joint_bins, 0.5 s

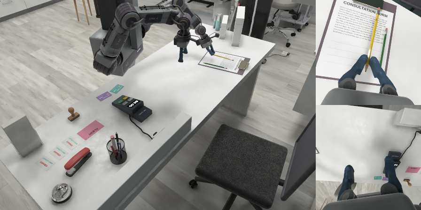R joints 155 -6 46 87 38 -66 9, 367 -19 316, 0 0 -100, 0 -100 0, 72. L joints 126 43 -21 84 -24 -10 -48, 451 475 68, 57 -10 -82, -17 -99 0, 5. Torso joints 480. Base. Camera 639 -1069 962, -28 69 -67, 94 34 -4

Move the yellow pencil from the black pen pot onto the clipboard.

128 128 128 128 128 128 128 255 99 132 144 112 124 133 128 0 128 128 128 128
